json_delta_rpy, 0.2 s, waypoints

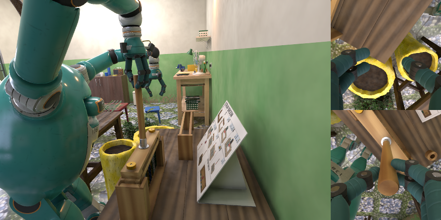R 330 -158 414, 0 -1 -100, 54 -84 1, 13, tips 0 -15 144, 12 15 146, -12 15 146. L 464 304 282, 0 -1 -100, -99 -16 0, 45, tips 0 32 145, 12 -30 147, -12 -31 147. Base. Camera 290 -819 504, 19 94 -28, 98 -21 -6

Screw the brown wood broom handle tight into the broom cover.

{"right": {"position": {"x": 0.6, "y": 0.5, "z": 1.0}, "rotation": {"roll": 0.0, "pitch": 0.0, "yaw": -14.5}, "grip": 0.00, "thumb": {"thumb_x": 0.0, "thumb_y": 22.8, "thumb_z": -11.8}, "index": {"index_x": 0.0, "index_y": -17.9, "index_z": -7.8}, "middle": {"middle_x": 0.0, "middle_y": -18.8, "middle_z": -7.9}}, "left": {"position": {"x": 0.3, "y": 0.1, "z": 1.7}, "rotation": {"roll": 0.0, "pitch": -0.2, "yaw": 0.0}, "thumb": {"thumb_x": 0.0, "thumb_y": 0.4, "thumb_z": -0.1}, "index": {"index_x": 0.0, "index_y": -0.7, "index_z": -0.1}, "middle": {"middle_x": 0.0, "middle_y": -0.1, "middle_z": 0.0}}, "base": {"forward": 0.1, "left": 0.1, "turn_left": 0.0}}
